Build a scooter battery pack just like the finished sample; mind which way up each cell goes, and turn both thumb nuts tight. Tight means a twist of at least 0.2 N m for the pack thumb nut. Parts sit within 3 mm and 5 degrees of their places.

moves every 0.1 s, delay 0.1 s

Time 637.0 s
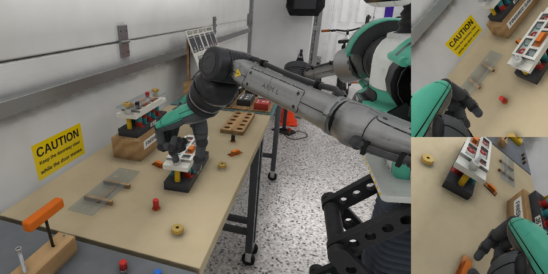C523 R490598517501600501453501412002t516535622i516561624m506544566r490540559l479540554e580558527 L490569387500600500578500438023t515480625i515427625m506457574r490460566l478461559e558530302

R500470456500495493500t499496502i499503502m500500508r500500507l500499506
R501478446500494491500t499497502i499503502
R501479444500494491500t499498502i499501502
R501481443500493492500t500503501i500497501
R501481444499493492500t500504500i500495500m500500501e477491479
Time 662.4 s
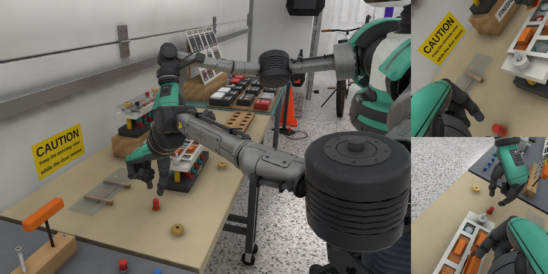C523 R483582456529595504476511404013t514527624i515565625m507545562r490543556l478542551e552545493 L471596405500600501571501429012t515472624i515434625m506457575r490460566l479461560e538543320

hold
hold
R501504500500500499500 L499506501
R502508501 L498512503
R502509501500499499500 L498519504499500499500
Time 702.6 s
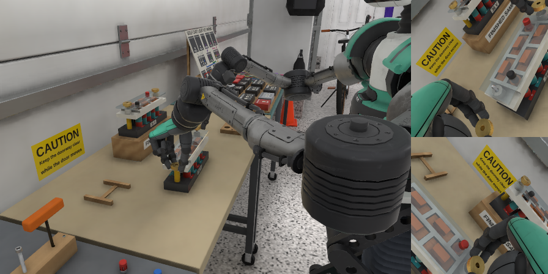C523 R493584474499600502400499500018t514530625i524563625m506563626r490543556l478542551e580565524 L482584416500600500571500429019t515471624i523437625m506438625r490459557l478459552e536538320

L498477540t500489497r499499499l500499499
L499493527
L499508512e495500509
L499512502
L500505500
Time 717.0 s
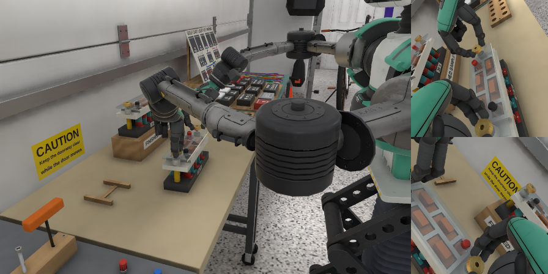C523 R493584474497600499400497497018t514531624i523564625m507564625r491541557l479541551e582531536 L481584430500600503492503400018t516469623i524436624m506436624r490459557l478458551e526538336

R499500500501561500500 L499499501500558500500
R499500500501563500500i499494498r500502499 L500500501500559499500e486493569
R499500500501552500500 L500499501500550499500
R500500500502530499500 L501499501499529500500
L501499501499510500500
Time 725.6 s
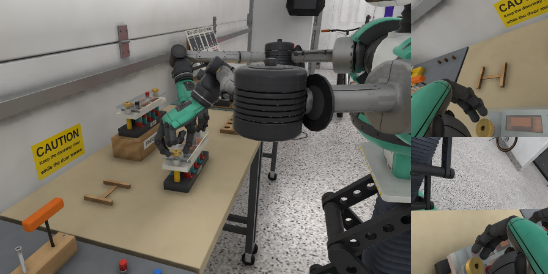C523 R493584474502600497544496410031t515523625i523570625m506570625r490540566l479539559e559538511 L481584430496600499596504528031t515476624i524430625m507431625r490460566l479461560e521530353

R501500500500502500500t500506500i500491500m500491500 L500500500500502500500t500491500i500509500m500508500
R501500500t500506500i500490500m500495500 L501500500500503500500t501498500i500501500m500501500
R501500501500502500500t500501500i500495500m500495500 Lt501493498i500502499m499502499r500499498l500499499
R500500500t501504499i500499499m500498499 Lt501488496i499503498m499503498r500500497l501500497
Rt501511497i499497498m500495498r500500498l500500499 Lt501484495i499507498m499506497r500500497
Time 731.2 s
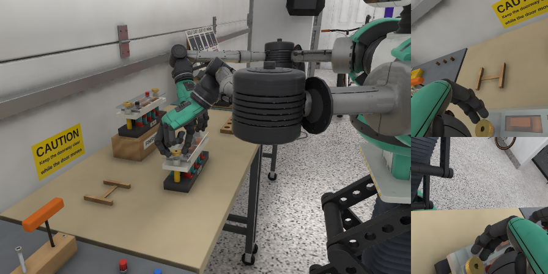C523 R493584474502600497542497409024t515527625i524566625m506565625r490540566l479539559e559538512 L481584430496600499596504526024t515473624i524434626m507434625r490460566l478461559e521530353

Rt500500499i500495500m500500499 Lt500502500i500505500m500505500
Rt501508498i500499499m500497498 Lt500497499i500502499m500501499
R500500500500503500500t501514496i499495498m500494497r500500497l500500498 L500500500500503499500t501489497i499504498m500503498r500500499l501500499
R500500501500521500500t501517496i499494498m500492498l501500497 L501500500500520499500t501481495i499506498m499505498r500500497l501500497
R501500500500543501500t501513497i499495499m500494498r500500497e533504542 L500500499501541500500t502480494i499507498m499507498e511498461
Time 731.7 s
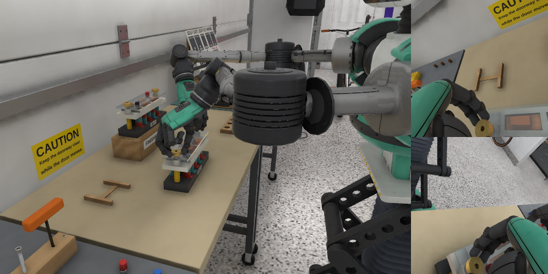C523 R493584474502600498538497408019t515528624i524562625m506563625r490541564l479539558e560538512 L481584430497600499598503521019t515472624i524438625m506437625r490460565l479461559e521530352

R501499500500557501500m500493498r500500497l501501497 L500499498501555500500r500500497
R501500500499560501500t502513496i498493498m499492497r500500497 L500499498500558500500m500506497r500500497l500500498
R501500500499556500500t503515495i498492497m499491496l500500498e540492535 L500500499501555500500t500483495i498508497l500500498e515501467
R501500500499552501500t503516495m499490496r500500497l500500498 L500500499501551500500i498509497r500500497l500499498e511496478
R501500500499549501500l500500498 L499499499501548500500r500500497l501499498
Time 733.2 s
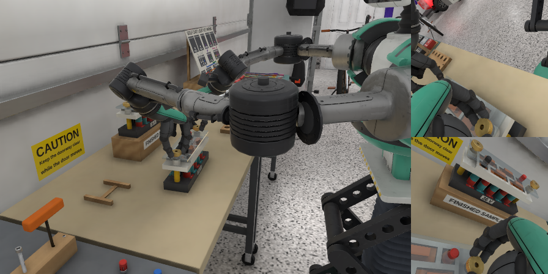C523 R493584474497600501427497569018t515530624i524562625m506563625r490542556l478542551e569533525 L481584430502600502425503434018t515469624i524437625m506437625r490458556l478458551e520536357

hold
L501499500
hold
Rt501512497i498493498m500493497 Lt499488496i499508498m500506498r500499500
R501498500t500505499i499497499m500497499 L501497500500501500500t500495499i499503499m500502499
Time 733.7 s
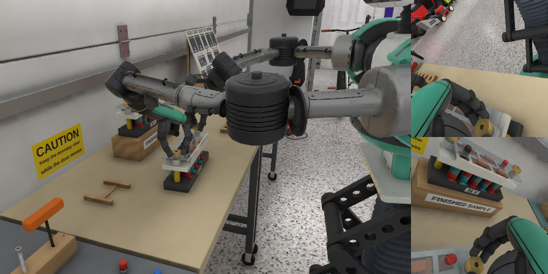C523 R493584474497600503439496579018t515530624i524562625m506563625r490543556l478542551e564534519 L481584430503600502416504446018t515469624i524437625m506437625r490458556l478458551e519536366

R501496500500498499500t500499500i500501500m500501500 L500496500500498500500t500501500i500499500m500499500r500501500
R501496500500479499500t500499500i500501500m500501500e513494515 L500496500500480500500t500501500m500499500r500501500e501498475
R501497500500457500500t500499500i500502500m500502500e528493531 L500497500500458501500t500502500i500498500m500498500e506499447
R502498500500443500500t500498500i500502500m500502500 L501498499500444501500t500502500i500498500m500498500
R502499500499440500500t500496500i500504500m500505500r500500501l500500501 L502500499500441500500t500504500i499496500m500496500r500500501l500500501e516497437
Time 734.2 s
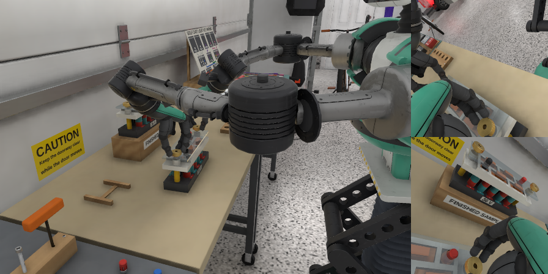C523 R493583474498600502414497552023t516527624i524565625m506565626r490543556l478542551e569533525 L480583430501600502440502420023t515472624i524434626m506434625r490458556l478458550e520535357

R501499501499442500500t500497500i500504500r500500503 L501500500501444500500t500504500r500500503l500502503
R500500501499445501500m500503499r500499503l501498505e527496519 L500499500502448500500r500501503l501503504
R500500501499449501500r500498507l500499503 L501499500502451500500r500501507l500501504e514483469
R499499501499452501500l501497504 L501499500501454500500m500499500l500501503
R499498501499454500500r500500504l501498503 L501499500500456501500
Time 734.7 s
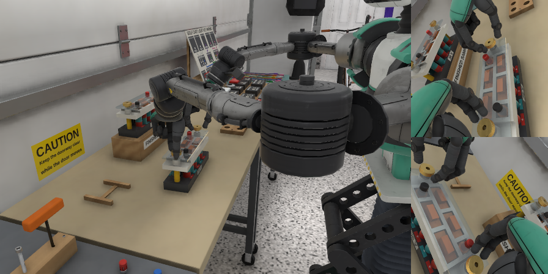C523 R493583474498600500408498461030t515524624i524569625m506570625r490541562l478540555e583532536 L481583430500600503527503404030t515476624i523430626m506431625r490459562l478460555e527531334

R499500501499454500500r500500502 L502501500500455500500r500500502l500500502e501496499
R499500500498452500500r500500502l500500502e483509488 L501500500500453500500r500500502e497510504
R499500500499449500500t500499500 L500499501500451501500l501500502
R499499500499445500500 L499499500500447501500
R500500499500441499500l500501501 L499500501500443501500l500500502
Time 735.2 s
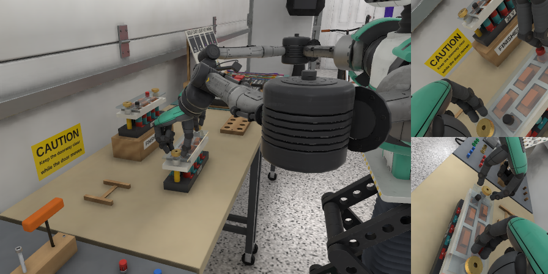C523 R493583475498600498466497406031t515524624i524569625m506570625r490540566l479538559e578535532 L481583430497600502587503451031t515476624i523430626m506430625r490459566l479461558e527530333

R500502499500439499500e453500449 L499502501499440500500e482500549
R500502499500447499500 L500503501499448500500l500500501e485495549
R500501499500469499500 L501501500499469500500
hold
R501499500501498500500 L501499499
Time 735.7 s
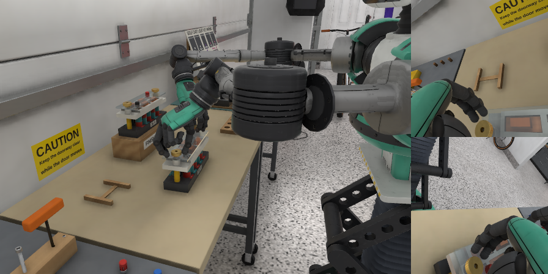C523 R493584474502600496543496410031t515524624i524569625m506570625r490540566l478539559e559537512 L480584430497600500597503526031t515476624i523430626m506430625r490459566l479461559e521529352

R501499500 L501500500499500500500
hold
hold
hold
R500500500
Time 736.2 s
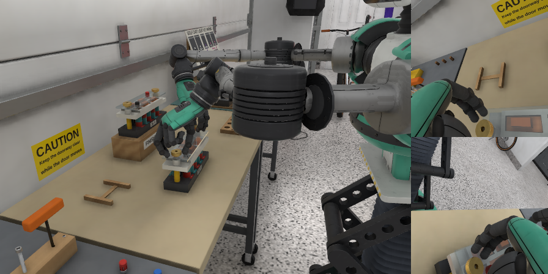C523 R493584474501600497544497410031t515524624i524569625m506570625r490540566l478539559e559537512 L481584430497600499596503526031t515476624i523430626m506430625r490459566l479461559e521529352

R499500500
hold
hold
hold
R500500500500502500500t500504500i500496500m500496500 L500500500500502500500t500496500i500506499m501504500
R500500500500503500500t500510500i500490500m500491500 L500500499500503500500t500490500m501510500
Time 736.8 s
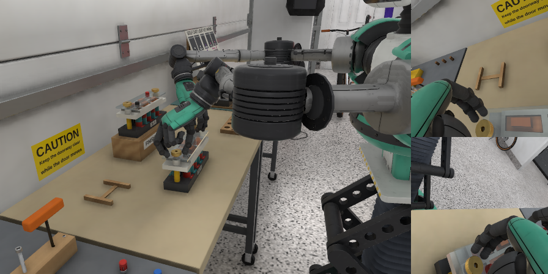C523 R493584474502600497543497410031t515524624i524569625m506570625r490540566l478539559e559537511 L481584430497600499596503526031t515476624i523430626m506430625r490459566l479461559e521529352

Rt500502500i499499500m501500500 Li500506500m500510500
R500500500500501500500t500508498i499497499m500498499r500500499l501500499 Lt500501500i500504500m500505500
Rt501513496i499496498m500497498r500500497l501500497 Li500504500m500500499
R500500500500504500500t501517495i499493498m500493498 L500500500500504500500t500494499i500501500m500503499
R501500499500523500500i499493498r500500497 L501500500500522500500t501485497i500502499m499505498r500500499l500500499
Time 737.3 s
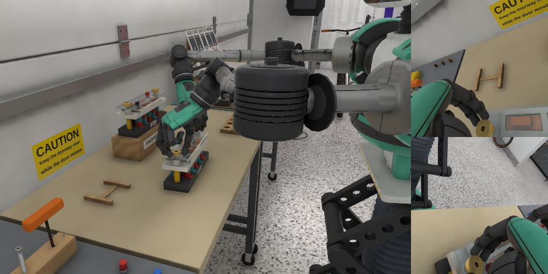C523 R493584475502600497541497409020t515529624i524565625m506565624r490540565l479539558e559537512 L481584430497600499597503524022t515474625i524437625m507437626r490459566l479461559e521529352

R501500499500544500500i499492498m500494498r500500497l501500498e535502544 L501500499500543500500t501482496i499503499m499507498r500500497l501500497e511498462
R502499500500557501500t502515496l501500498 L501500499500555500500i499505498m500507497
R501499499500559501500r500500497l500500498 L500499499500558500500t500483495i499506498m500508497r500500497
R501500499499556501500r500500497l500500498e539490533 L500500499501554500500t500483494i499508497m500509496r500500497l500500498e515501468
R500500499499551501500 L500500499501549500500t499482495m500510496l500500498e510496481
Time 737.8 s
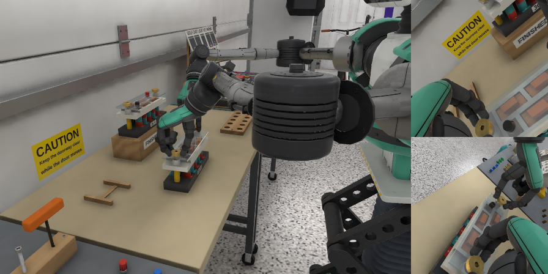C523 R493584475499600498473498404019t514530624i524564625m507564624r490540561l479539555e574537529 L481584430497600500591502458018t516470625i524437625m506438625r490460563l479461557e526529336

R501500500499547501500t503516495r500501497l500501498 L499499499501546500500i499508498r500500497l500500498
R500500499499545500500 L499499499501544500500t499483495r499500497l500499498
R500500499500545500500 L499499499502544499500
R500500499500546500500 L499500500501545499500r500499497l500499498
R500500499500549500500t504515495r499501499l500501499 L499500500501547499500e490522522
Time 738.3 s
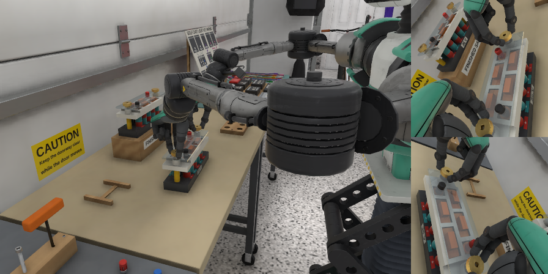C523 R493584475498600499411497455019t514530624i524564625m506564624r490541557l479540552e584530536 L481584430499600502533502406018t516470625i524437625m507438626r490460559l479460553e528531332

R499500499501552500500 L500500500501550500500
R499500499501556500500 L500500500501554499500r500499499l500499499
R499500499501559500500r500502499 L500500500500557499500
R498500499501561500500e458501461 L500500500500558500500e486498567
R499499499502553500500 L500500500500550500500m499511495r499499499
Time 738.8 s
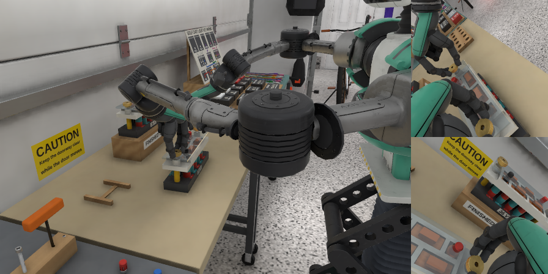C523 R493584474497600500409497542018t515530624i524564625m506564624r490542556l478541551e573529529 L481584430502600503449503414018t516470625i524437625m507437626r490458556l478458551e522538350

R499499499502531500500 L501499500500530500500
R500500500501512499500 Lt499485495i498507498m499510496
L501499499499502500500t499486496i499506498m500509497
Lr500499500
L500500500t500485495i499506498m500509496
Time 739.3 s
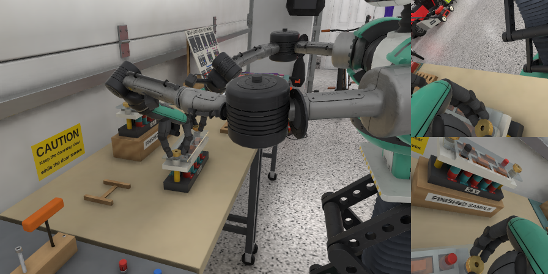C523 R493584474497600502439497579018t515530624i524563625m506564624r490543556l478541551e564530519 L481584430503600502416504446018t515470625i524437625m506438626r490457556l478458551e520537366

Lt500483494m500510495
Rt503513496i498494498m500496498 Lt500485495m500509496
R499498500t501505499i499498500m500498500 L500498499t500493499i500502500m500504499
R499496500500498500500t500499500i501500500m500501500 L499496500500498500500t500500501i501500500m500500501
R499496500500481500500t500499500i501501500 L499496500500482500500t500501500i500499500m500499500
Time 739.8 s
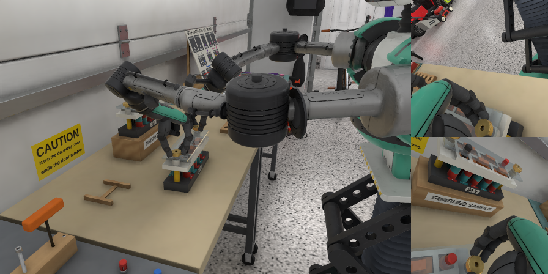C523 R493584474498600503439497579019t515530624i523564625m506564624r490543556l478541551e564530519 L481584430503600502416504446018t515471624i524437625m506438626r490457556l478458551e520537367

R500497500500459500500t500499500i500502500m500502500e526495529 L500497500500460501500t500502500i500498500m500498500e505501448
R501499501500444500500t500499500i500503500m500502500 L501498498500445501500t500502499i499498499m500498499
R502499501500440500500t500498500i500503500m500503500 L501498499501441500500t500504500i500496500m500495500r500501500
R502500501500442500500m500502500e536501528 L501499500501444500500t500504500i499494500m500494499r500500503l500500503e517494446
R501500501499446500500i500502500r500499501l500499501e528495520 L501500501501447500500r500502506l501502505
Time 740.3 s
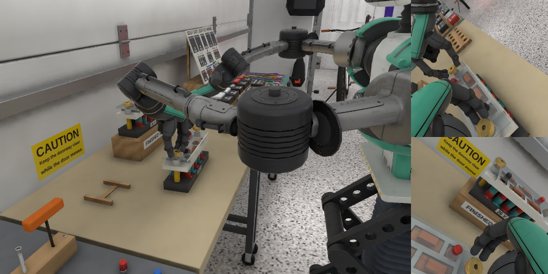C523 R493583474498600502401497515026t515526624i524567625m506567624r490543556l478541551e579529533 L481583430501600502474502403027t514475625i524432625m506432626r490457556l478458551e524536340

R500500501499449500500t500499500m500501500r500499502l501498503 L501499500501451500500i500499500m500498500r500501504l500501503
R499499501499452500500t500499500i499502500m500502501r500498506l501498505 L501499500502453501500i500501500r500502506l501502505
R499499501499454500500r500499504 L501499500501456501500m500501500
R499499501498454500500t500499500r500498506 L501500501500456500500t501500500r500502503
R500499500498453500500r500499505l500500502 L501500501500454500500r500500502l500500502
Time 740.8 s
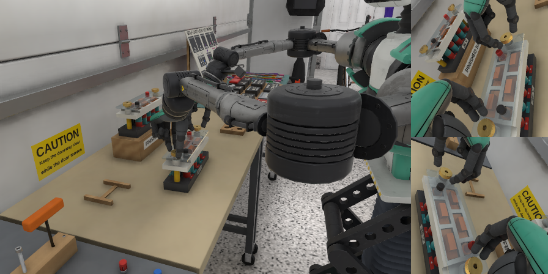C523 R493583474498600500418498443029t515525624i524569625m506569625r490541561l479539555e583530536 L481583430499600502546503411032t514477625i524430626m506429626r490460564l479461558e529531331

R500500500499450500500 L500500502500451501500
R500500500499446500500l500500502 L500500501500447501500
R499501500499441500500r500500501 L500500501500443501500
R499502499499439499500l500500502 L500502501499441500500e482500549
R500503499500446499500 L500503501499448500500
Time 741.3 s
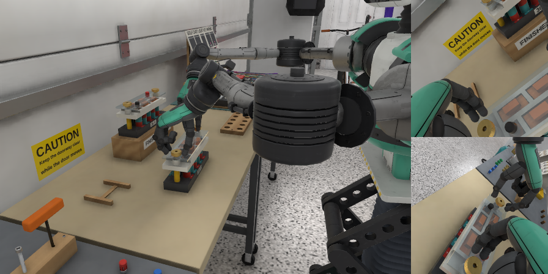C523 R493583475499600497493497400030t515524624i523570625m506569625r490540566l478539558e570537526 L481583430497600501597503478032t515477625i524430626m506430625r490460566l478461560e525530339

R501501499500467499500 L501502500499468500500
R501500500501487500500 L502500500499487500500
hold
L502500500499500500500
Rm500499500 L500500500t500498500i500502500m500502500
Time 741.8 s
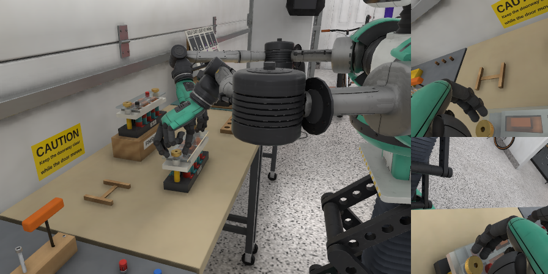C523 R493584474501600496542496409030t515524624i523570625m506569625r490540566l478539559e559537512 L481584430497600500596503526032t515477625i524430626m506430625r490460566l478461560e521530352

R500501500500501500500t500506500i500494500m500493500 L500501500499501500500t500494500i500507500m500507500
R500501500500503500500t500510500i500490500m500490500 L500500500500503500500i500505500m500510500
Rt500504500i500499500m500499500 Lt500494500i500506500m500506500
Rt501508498i500499499m500499498r500500498l501501498 Lt500498500
Rt501514495i499497498m499496496r500500497 Lt500491498i500504499m500503498r500500499l500500499
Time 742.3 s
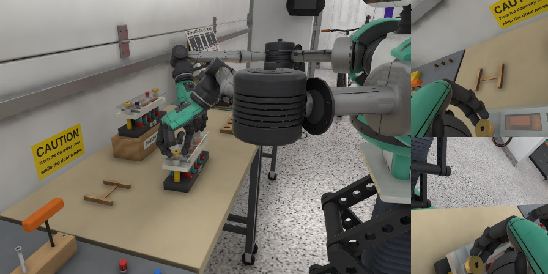C523 R493584474501600497540497408021t515528625i524564625m506564626r490540566l478539559e560538513 L481584430496600499597504524022t515473625i524436626m506437626r490460566l478461560e521530352

R500500500500501500500t502515495i499495498l501501497 L500500499500501500500t501485496i499506498m499506497r500500497l501500497
R500499499500517500500t501515495i499494498m500493498r500500497 L500500499500516500500t501486496i499505498
R501499499501538500500t501514496r500500497l500500498e529502537 L500500499500537500500r500500497e510497466
R501499499500554500500l500500498 L500500499500553500500t501487496r500500497l501500498
R501499499500559500500i499494499r500500497l500500498e545496545 L500499499500558500500t500485495i499506498m500506497l501500498
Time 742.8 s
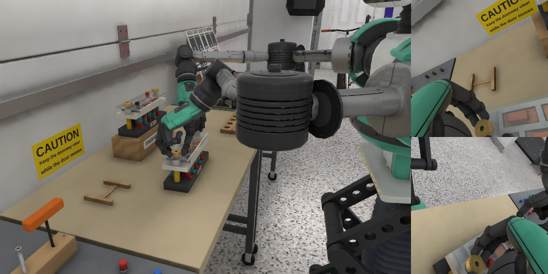C523 R493584475501600498517498402018t515530623i523564624m506563624r490540562l479540556e565538519 L481584430497600500600503501018t516471625i524438625m506438625r490460563l479461557e522530346

R501499499499557501500l500501498 L500500499501556500500t500484495i499507498m500507497r500500497l500500498
R500499499499552501500 L500500499501552499500r500500497l500500498e511496478
R500499499499549501500r500501497l500501498 L499500499501548500500t499485495l500500498
R500499499499546501500 L499499499501545500500r500499497l500499498
R500500499500545501500 L499499499501544500500
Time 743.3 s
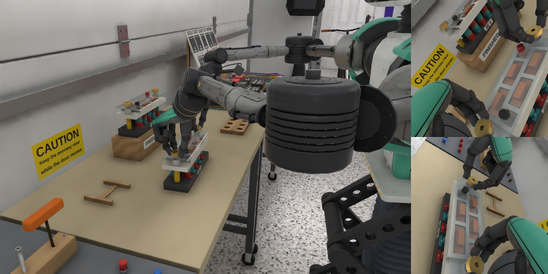C523 R493584475498600498431498428018t514530624i523563625m506563624r490540559l478541553e582534535 L481585430498600501562502422018t517470624i524437625m505438625r490460559l479461554e528529331

R500500499500546500500 L499499500501545500500
R500500499500549500500t504515496r499501499l500501499 L499500500501548499500t498485495i499508497r500499499l500499499e490521522
R499500499501552500500 L499500500501551499500
R499500499501556500500 L499500500501555499500
R499499500501559500500r500502499e462499469 L499500500500557500500r499499499l500499499
